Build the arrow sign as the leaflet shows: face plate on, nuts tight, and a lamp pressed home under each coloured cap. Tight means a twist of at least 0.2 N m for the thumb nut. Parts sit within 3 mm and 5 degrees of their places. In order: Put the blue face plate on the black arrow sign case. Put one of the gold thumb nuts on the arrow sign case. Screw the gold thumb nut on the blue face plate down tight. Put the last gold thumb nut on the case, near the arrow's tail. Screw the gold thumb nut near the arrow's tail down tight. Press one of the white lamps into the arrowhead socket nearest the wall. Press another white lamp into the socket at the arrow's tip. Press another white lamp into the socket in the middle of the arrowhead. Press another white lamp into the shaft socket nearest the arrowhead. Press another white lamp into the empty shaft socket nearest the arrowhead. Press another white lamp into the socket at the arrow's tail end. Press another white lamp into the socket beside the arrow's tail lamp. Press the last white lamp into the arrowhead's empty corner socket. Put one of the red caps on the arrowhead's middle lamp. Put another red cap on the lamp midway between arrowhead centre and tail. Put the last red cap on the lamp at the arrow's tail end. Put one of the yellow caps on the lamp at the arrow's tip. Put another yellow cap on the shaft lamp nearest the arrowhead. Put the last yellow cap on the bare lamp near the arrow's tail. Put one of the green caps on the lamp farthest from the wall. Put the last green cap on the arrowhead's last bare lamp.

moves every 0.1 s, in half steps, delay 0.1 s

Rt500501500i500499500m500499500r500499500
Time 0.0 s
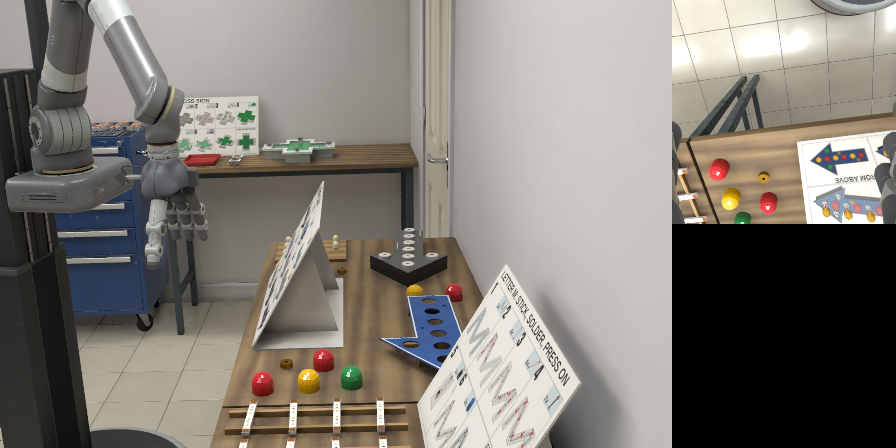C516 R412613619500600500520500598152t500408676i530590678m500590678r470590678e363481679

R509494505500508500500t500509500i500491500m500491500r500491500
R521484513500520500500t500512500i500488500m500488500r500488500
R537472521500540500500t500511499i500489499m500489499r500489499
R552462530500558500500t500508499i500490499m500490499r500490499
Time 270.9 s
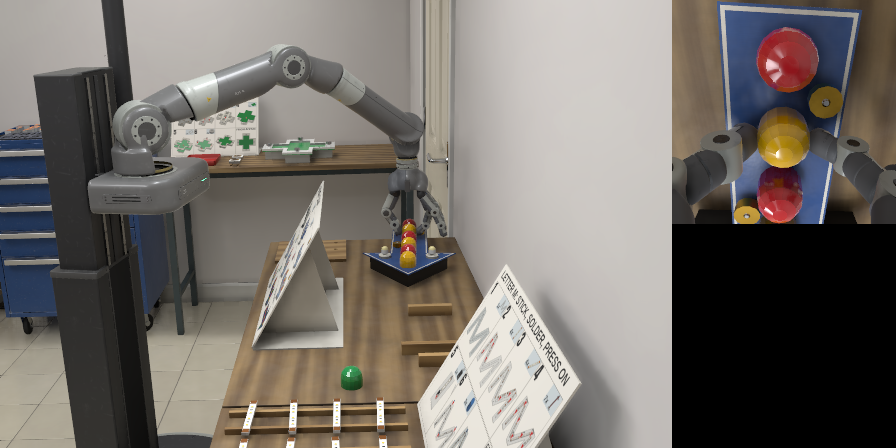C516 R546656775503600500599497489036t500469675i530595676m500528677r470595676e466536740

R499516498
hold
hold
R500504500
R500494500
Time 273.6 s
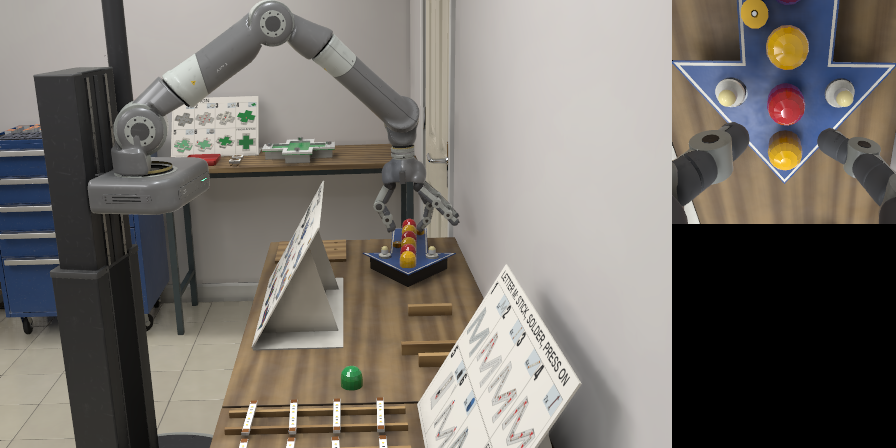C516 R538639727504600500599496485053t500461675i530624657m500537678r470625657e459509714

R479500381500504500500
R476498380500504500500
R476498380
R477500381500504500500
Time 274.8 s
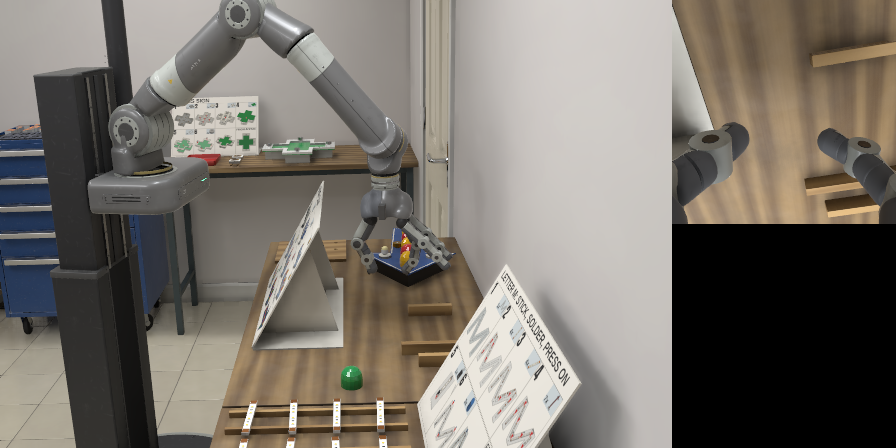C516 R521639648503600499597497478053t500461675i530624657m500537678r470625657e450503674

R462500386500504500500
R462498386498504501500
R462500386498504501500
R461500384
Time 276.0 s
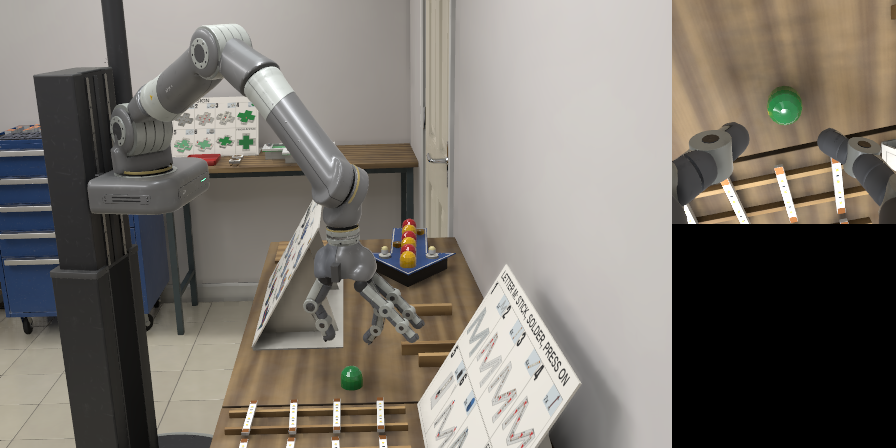C516 R498647580503600500596497472053t500461675i530624657m500537678r470625657e440522639

hold
hold
hold
R503520501
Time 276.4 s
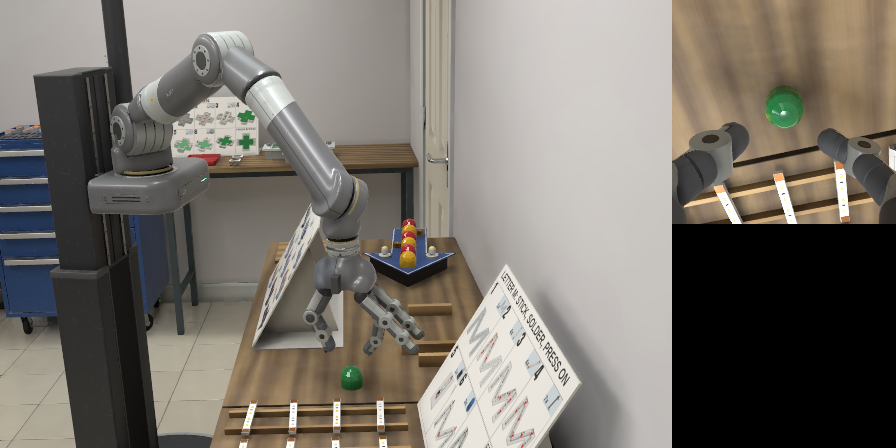C516 R498651579503600499596497472053t500461675i530624657m500537678r470625657e441524638

R503542503
R503556501
R503554501
R500546500
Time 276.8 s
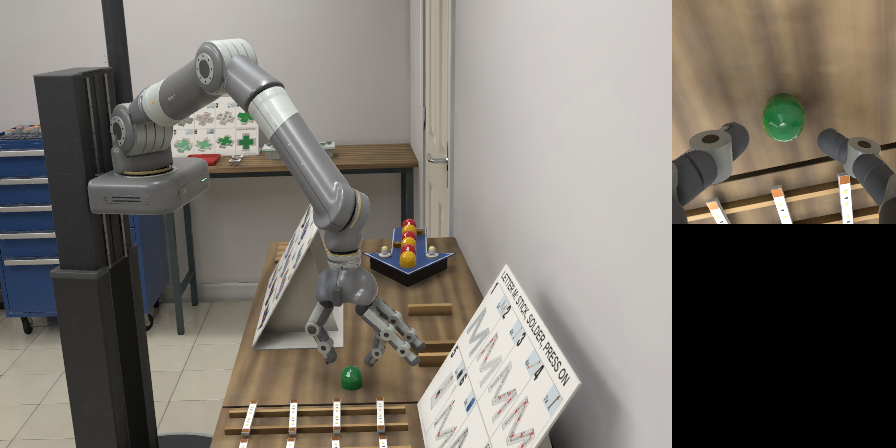C516 R499657579503600499596497472053t500461675i530624657m500537678r470625657e443529636

R500532500
R500516500
hold
hold
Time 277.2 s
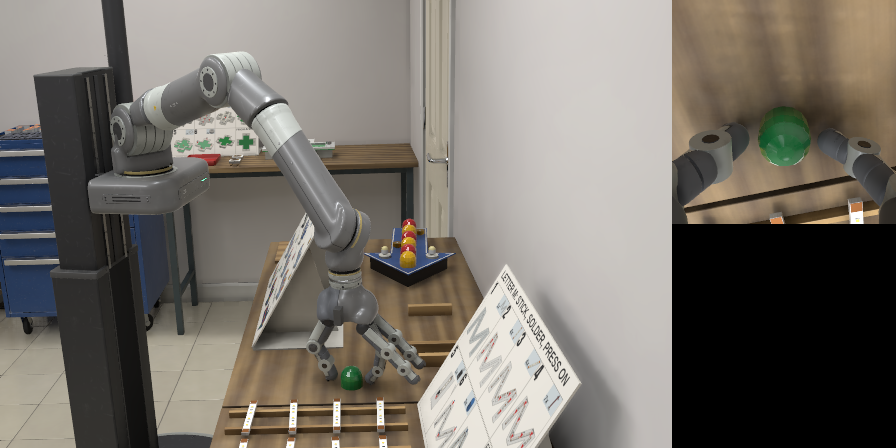C516 R499666579503600499596497472053t500461675i530624657m500537678r470625657e444534635

hold
Rt500504500m500496500
Rt500511500m500489500
Rt500504500i500499501m500493499r500499501
Ri500501500m500498500r500500501
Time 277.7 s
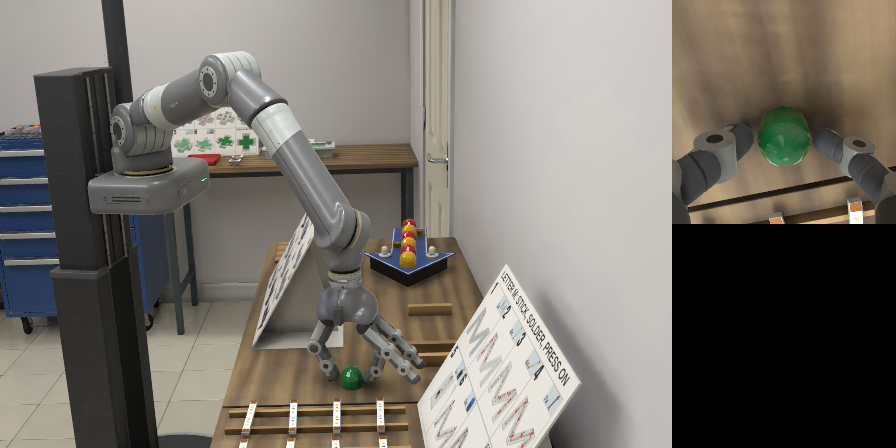C516 R499666579503600499596497472042t500466676i530624657m500531678r470625657e444534635

Rt500501500m500497499
Rt500510498i500496504m500485496r500496504
Rt500517496i500493506m500475492r500493506
Rt500520494i500491508m500472490r500491508
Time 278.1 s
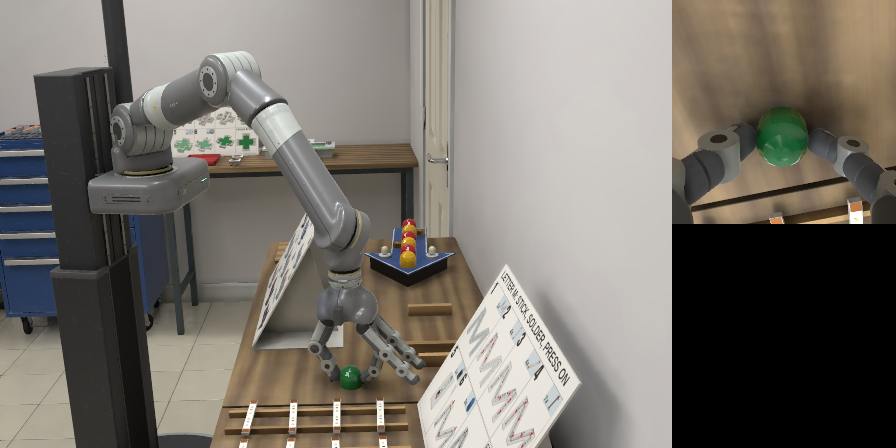C516 R499666579503600499596497472037t500467676i530622659m500527677r470623659e444534635

R500496500i500491507r500492506
R500478500500502500500t500520494i500493505m500472490r500492506
R502454504500504500500t500519494i500494504r500494504
R506434515500508500500i500495503r500498501
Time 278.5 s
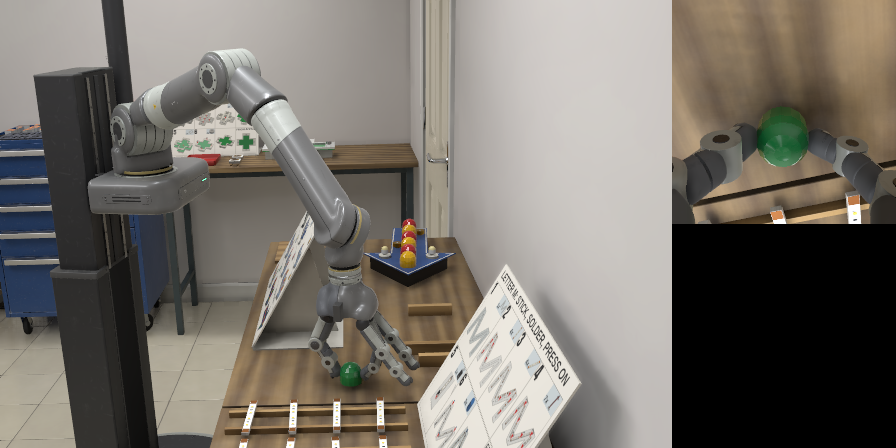C516 R499664579503600499596497471035t500469675i530612667m500527677r470611668e444532635

R514424531500514500500i500494504
R524432555501518502500t500518494i500494504r500503498
R533446575501520502500
R540464592501522502500
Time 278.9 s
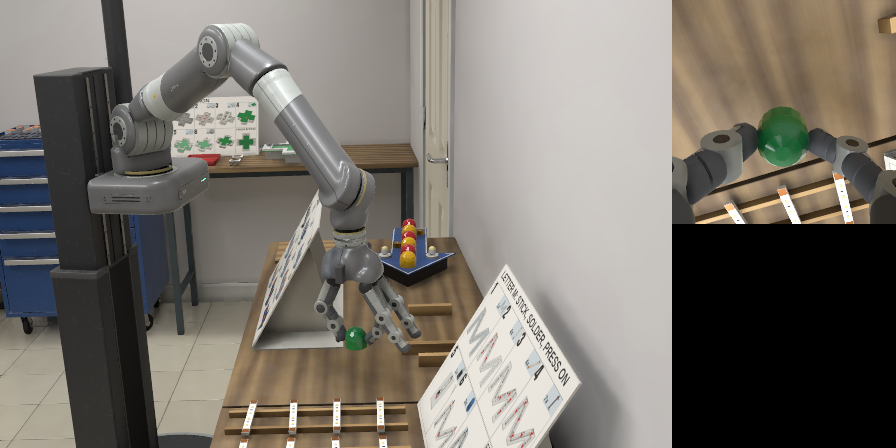C516 R503648588503600499592496460035t500469675i530605672m500527677r470604673e443520643

R545478598501524502500i500500499m500473490r500503498
R545492605501526502500
R548498610500528500500i500499500
R544500612500530500500i500495503
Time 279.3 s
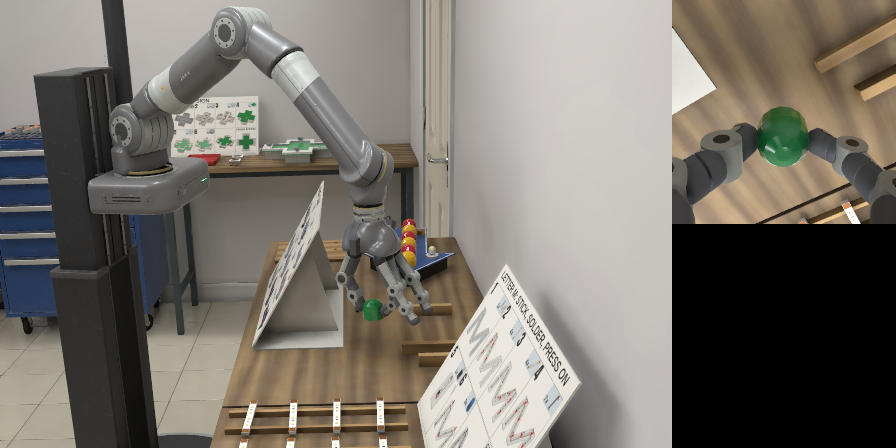C516 R512644610503600498582497443035t500469675i530603672m500527677r470605672e449513657

R542500613501530502500i500493503
R538500612501530502500
R537500615500530500500
R532500615500530500500i500498501
